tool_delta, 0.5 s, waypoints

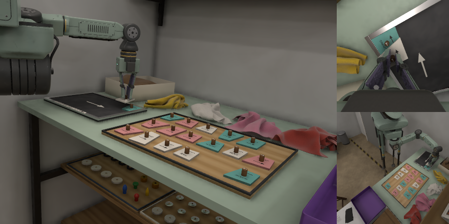R -150 253 1141, 0 100 0, -91 0 -42, 11. Base. Camera 319, 3 26 96, 100 -9 0

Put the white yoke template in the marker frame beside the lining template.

R484511520500499500496 B500500500
